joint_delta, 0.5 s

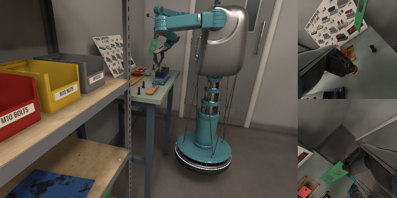R joints 101 38 -83 90 92 -103 143, 513 -186 1097, 1 55 -84, -1 -84 -55, 0, tips 16 43 123, 24 47 125, 6 49 124. L joints 90 8 -108 108 48 -95 124, 428 8 926, -1 0 -100, -95 -32 1, 0, tips 15 -38 124, 24 -52 126, 6 -51 125. Torso joints 342. Base. Camera 81 1425 1210, 26 -89 -37, -96 -29 3

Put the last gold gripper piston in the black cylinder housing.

R500501500501500500501500t505522490i493483491m497480484 L500499500500500499501501t501491497i499505497m500504498 B499571539
